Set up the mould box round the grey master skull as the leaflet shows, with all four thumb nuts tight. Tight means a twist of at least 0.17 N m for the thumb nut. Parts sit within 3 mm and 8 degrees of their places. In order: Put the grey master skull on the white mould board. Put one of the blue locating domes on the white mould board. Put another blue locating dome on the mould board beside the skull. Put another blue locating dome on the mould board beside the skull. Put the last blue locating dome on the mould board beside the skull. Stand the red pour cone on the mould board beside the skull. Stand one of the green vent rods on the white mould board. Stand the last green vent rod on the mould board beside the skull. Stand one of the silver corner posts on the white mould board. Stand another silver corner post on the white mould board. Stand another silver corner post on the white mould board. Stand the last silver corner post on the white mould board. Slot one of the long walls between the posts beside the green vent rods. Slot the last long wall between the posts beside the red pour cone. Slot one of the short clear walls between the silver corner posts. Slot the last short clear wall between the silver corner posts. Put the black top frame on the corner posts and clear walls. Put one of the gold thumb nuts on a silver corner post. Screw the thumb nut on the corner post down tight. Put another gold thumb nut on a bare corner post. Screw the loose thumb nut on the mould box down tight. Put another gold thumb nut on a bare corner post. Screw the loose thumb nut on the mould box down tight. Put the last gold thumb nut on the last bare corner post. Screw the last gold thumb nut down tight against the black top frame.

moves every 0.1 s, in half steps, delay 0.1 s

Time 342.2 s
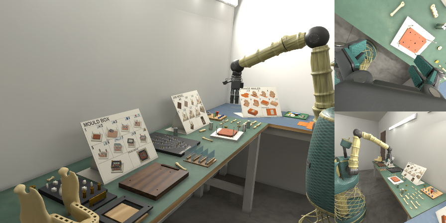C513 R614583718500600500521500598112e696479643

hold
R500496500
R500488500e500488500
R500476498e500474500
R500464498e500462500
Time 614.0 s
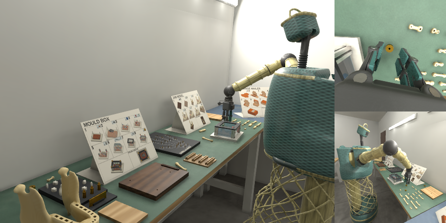C513 R625638809500600499565500576042e726516797

hold
hold
hold
hold
R498512498500500500492
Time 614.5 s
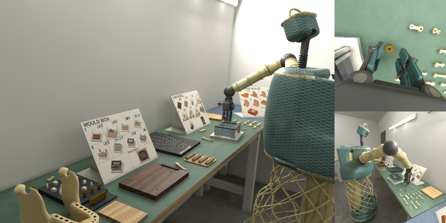C513 R625638809500600500565500576042e726516797

R496526496
R496532498
R496530498
R498526498e488514506
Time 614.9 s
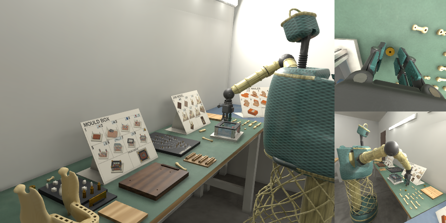C513 R624644808500600499565500576033e722518798

R500522498e492512504
R500516500e494506502
R500510498e494506502
R498506498e498504502
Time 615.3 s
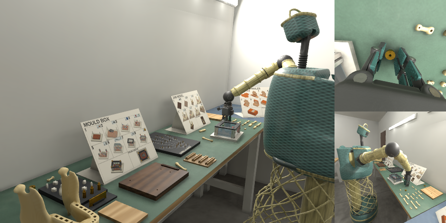C513 R624648808500600499565500576034e721520798

Re498504502
hold
hold
R500498498502500500466
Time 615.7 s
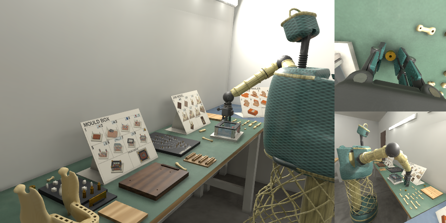C513 R624649808500600500565500576034e720520799

hold
hold
hold
R500496500
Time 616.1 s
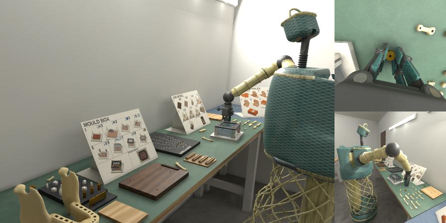C513 R624649808500600500565500576020e720520799

R500484500
R500470498
R500454498
R500440498e524482490
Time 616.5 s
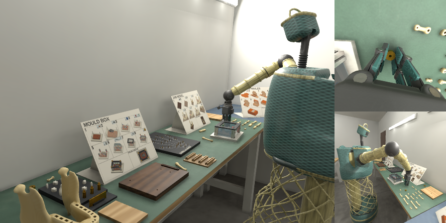C513 R624643808500600500565500576020e723517797

R498426498e530480488
R498418496e528476486
R496428492498496498500e520476488
R494448486498490498500e508482492
